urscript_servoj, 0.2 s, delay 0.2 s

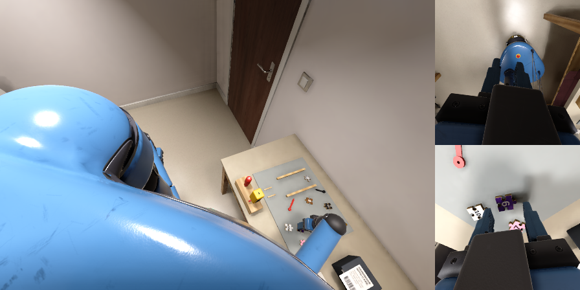R joints 19 -9 96 0 -87 -36, 362 -316 61, 0 -1 -100, 29 -96 1, 52. L joints 61 -8 122 0 -113 -22, 219 471 205, 0 0 -100, 64 -77 0, 26. Torso joints 837. Base. Camera 89 35 948, 45 27 -85, 52 -86 0
servoj([0.3402, -0.1485, 1.6699, -0.0035, -1.5161, -0.6338]) # right
rq_move(115) # right
servoj([1.0724, -0.1448, 2.1215, 0.0009, -1.9766, -0.3759]) # left
rq_move(185) # left
set_torso([0.837])
set_base([0.000, 0.000, 0.0000])

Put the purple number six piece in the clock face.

servoj([0.3419, -0.1486, 1.6645, -0.0036, -1.5110, -0.6382]) # right
